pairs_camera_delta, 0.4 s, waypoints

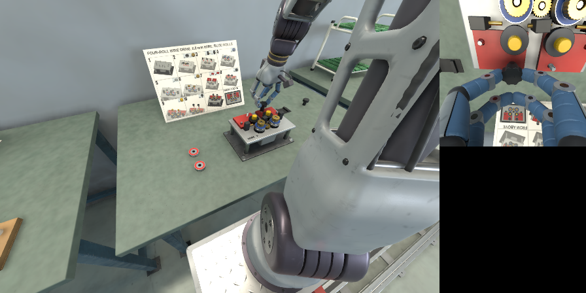R 164 -183 581, -8 54 84, -88 35 -31, 22, tips 19 -19 146, 18 18 146, -18 5 141, -18 -5 141. Base. Head -24 48. Camera 443, 0 -67 -74

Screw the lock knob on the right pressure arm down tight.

position x=+13 y=-2 z=+0 rotation rx=-0.1 ry=+31.0 rz=+35.2 grip=-15 thumb thumb_x=+0 thumb_y=+17 thumb_z=-6 index index_x=+0 index_y=-23 index_z=-9 middle middle_x=+0 middle_y=-8 middle_z=-3 ring ring_x=+0 ring_y=+9 ring_z=-3 | head pan=-0.1 tilt=+0.0
